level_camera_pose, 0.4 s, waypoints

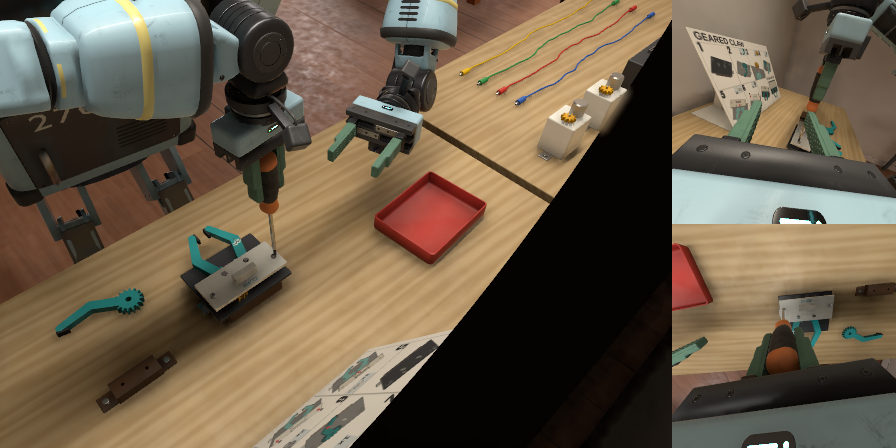R -85 480 512, 0 100 0, -64 0 -76, 29. L 38 491 579, -48 0 -88, -88 1 48, 60. Base. Camera 688, 1 74 68, 100 -2 0
R479620378500600500436500424029 L509623395452500412412501548060 B500500500

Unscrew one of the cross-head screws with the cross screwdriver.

R479620378500600500412500453000
